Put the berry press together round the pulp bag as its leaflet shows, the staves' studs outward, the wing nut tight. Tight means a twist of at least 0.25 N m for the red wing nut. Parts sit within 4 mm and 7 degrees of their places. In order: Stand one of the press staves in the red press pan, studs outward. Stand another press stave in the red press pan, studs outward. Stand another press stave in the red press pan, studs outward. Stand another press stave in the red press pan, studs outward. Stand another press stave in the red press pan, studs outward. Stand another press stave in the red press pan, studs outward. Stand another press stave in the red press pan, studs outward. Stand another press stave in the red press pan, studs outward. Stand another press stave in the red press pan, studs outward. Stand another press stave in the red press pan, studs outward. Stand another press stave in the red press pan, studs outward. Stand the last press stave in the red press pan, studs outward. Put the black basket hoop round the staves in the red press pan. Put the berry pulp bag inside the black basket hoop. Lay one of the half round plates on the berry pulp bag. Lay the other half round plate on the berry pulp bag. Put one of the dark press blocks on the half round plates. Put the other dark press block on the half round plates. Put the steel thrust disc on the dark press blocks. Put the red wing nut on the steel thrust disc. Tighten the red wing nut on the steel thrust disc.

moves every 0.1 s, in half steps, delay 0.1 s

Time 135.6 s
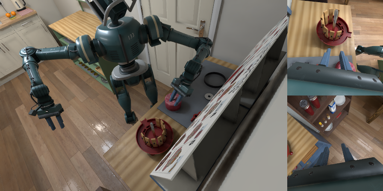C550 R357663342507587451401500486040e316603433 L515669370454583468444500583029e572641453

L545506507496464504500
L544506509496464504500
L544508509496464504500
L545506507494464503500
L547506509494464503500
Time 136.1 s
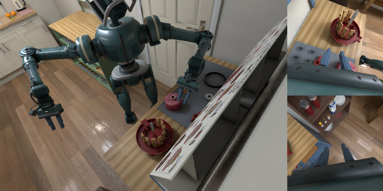C550 R357663342507587451401500486040e316603433 L528671372465579450418500557029e577637469

L545504507494464503500
L545506507494464503500
L548506507493464502500
L550506508493464502500
L548506510494464500500
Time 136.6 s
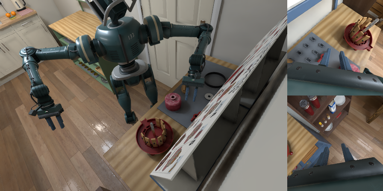C550 R357663342507587451401500486040e316603433 L541673374482575436404500527029e578631480

L546506510494464500500
L547504509493464502500
L548506510493464502500
L548506513494464500500
L548506513493462499500
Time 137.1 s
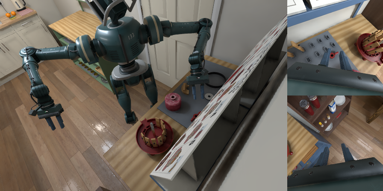C550 R357663342507587451401500486040e316603433 L553674376504571430400500494029e579627485

L548506513494462497500
L549506516496462499500
L550506514494464497500
L550508514494464497500
L550508514494464497500
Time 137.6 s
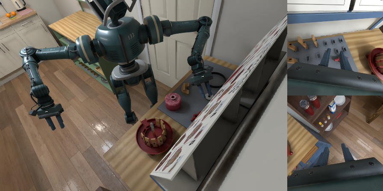C550 R357663342507587451401500486040e316603433 L566675380529567431408501462029e578626486

L550508511494464497500
L553510508494464497500
L552514503496466496500
L554522496497472497500e498526479
L552530486497478497500e497528477
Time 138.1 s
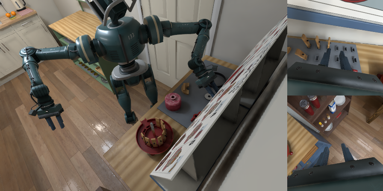C550 R357663342507587451401500486040e316603433 L580679382551563441424500435029e578632483

L546532477499486499500
L535532475
L529530472
L527530471
L529530472
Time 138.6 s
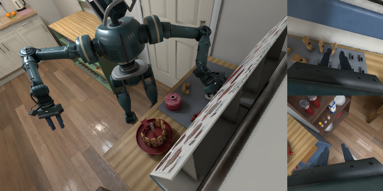C550 R357663342507587451401500486040e316602433 L589686376556562445430500429029e577638479

L529532475
L526530475
L525526477
L519518482
L512512490
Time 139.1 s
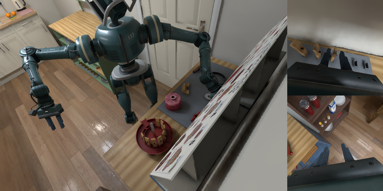C550 R357663342507587451401500486040e316602433 L597694369556562445430500429029e574645472

L504506496
hold
hold
L500500500500500500471
hold
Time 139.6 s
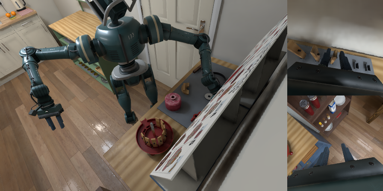C550 R357663342507587451401500486040e316602433 L598696368556562445430500429028e574646472

hold
hold
hold
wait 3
L500496500
L500490500
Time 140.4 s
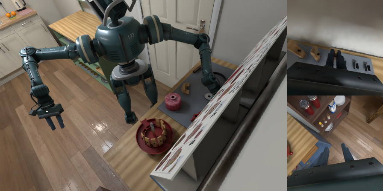C550 R357663342507587451401500486040e316602433 L598695368556562445430500429009e574645472

L501482499
L500480500
L493476504
L485472513
L477466525
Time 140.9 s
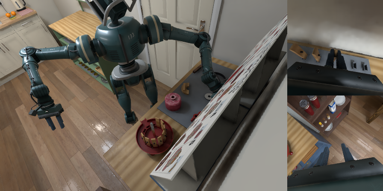C550 R357663342507587451401500486040e316602433 L597690369556562445430500429009e575643473

L470462532
L464458538
L460458539
L460458539
L459458538
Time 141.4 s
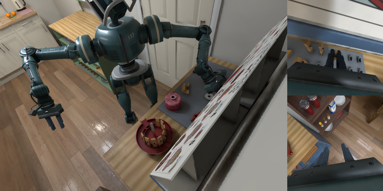C550 R357663342507587451401500486040e316602433 L587679379556562445429500429009e578634481

L449458534500502500500
L437460526500504500500
L424468513500506500500
L412476500500510500500
L402486487500514500500e493540458
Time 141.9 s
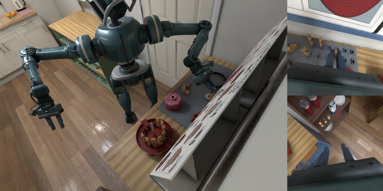C550 R357663342507587451401500486040e316602433 L572670384554562443427500432009e578631483

L396492479500516500500
L393492476500516500500
L393490476500516500500
L393488476500516500500
L393490476500516500500e464550416
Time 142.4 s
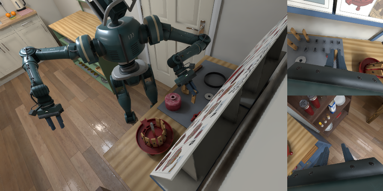C550 R357663342507587451401500486040e316602433 L542667379544562435417500444009e572648464

L395490478500516500500
L393490479500516500500
L392490480500516500500
L393490479500516500500
L395490478500516500500e437518421
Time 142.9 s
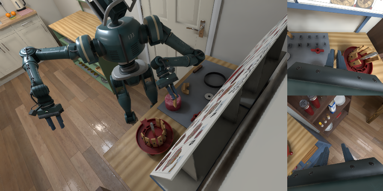C550 R357663342507587451401500486040e316603433 L514664373535562429410500456009e558658442

L393494479500518500500e434510424
L393494479500518500500e430510431
L390494479501516501500e422508434
L389490478499516501500e419502437
L390488479500516500500e421496444
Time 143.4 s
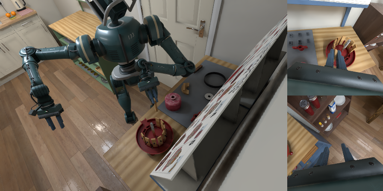C550 R357663342507587451401500486040e316602433 L488663368525562426405500469009e543661426

L395490475500518500500e424492450
L400492466500520500500e432490461
L423502444499522501500e458490474
L454510423500522503500e485486486
L489524413501520501500e513490498
